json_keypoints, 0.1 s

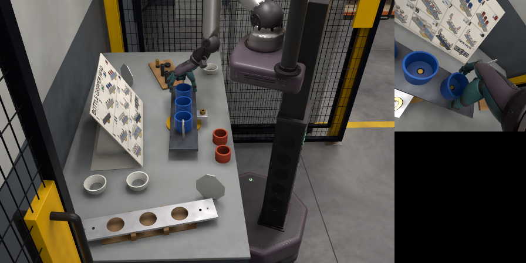R 380 25 109, 0 1 -100, 94 34 0, 88, tips 15 -4 125, 24 98 125, 7 98 125, -10 40 63, -21 39 58. Base. Camera -189 1324 1033, 28 -72 -63, -93 -36 0
{"arm": {"points": [380.4, 24.1, 228.8, 329.3, 6.7, 108.9, 430.6, 43.1, 108.8], "thumb": [14.7, -4.2, 124.9], "index": [23.9, 98.5, 125.4], "middle": [6.7, 98.3, 125.3], "ring": [-9.7, 40.4, 63.5], "little": [-21.0, 38.8, 58.0]}, "base": [0.0, 0.0, 0.000]}

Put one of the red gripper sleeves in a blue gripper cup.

{"arm": {"points": [380.1, 24.7, 250.3, 328.9, 7.4, 130.4, 430.3, 43.8, 130.3], "thumb": [14.7, -4.3, 124.9], "index": [23.8, 98.9, 125.2], "middle": [6.6, 98.5, 125.3], "ring": [-9.7, 40.4, 64.9], "little": [-21.0, 38.8, 59.0]}}
